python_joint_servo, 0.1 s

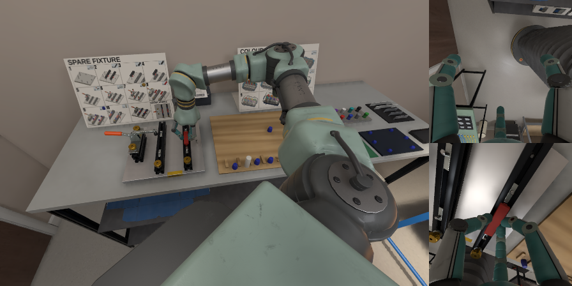R joints 96 53 -105 104 -114 90 -31, 486 -283 68, 1 7 -100, -58 -81 -7, 12, tips 0 -25 147, 8 4 146, -6 5 147. L joints -2 128 24 124 -79 100 -80, 308 332 323, 0 0 -100, 0 -100 0, 142, tips 0 82 147, 71 -41 147, -71 -41 147. Torso joints 376. Base. Head -43 49. Camera 83 -53 548, 48 -45 -75, -68 -74 0
right.servo_j([1.669, 0.928, -1.825, 1.817, -1.985, 1.571, -0.540])
right.gripper.move(0.012)
right.move_thumb(0.000, -0.025, 0.147)
right.move_index(0.008, 0.004, 0.146)
right.move_middle(-0.006, 0.005, 0.147)
left.servo_j([-0.041, 2.232, 0.414, 2.167, -1.378, 1.751, -1.398])
left.gripper.move(0.142)
left.move_thumb(0.000, 0.082, 0.147)
left.move_index(0.071, -0.041, 0.147)
left.move_middle(-0.071, -0.041, 0.147)
torso.move(0.376)
base.move(0.000, 0.000, 0.000)
head.move(-0.744, 0.851)

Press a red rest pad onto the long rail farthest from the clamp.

right.servo_j([1.666, 0.927, -1.822, 1.804, -1.970, 1.574, -0.549])
right.gripper.move(0.000)
right.move_thumb(0.000, -0.013, 0.143)
right.move_index(0.005, -0.001, 0.144)
right.move_middle(-0.003, -0.003, 0.143)
left.servo_j([-0.040, 2.231, 0.414, 2.168, -1.378, 1.751, -1.398])
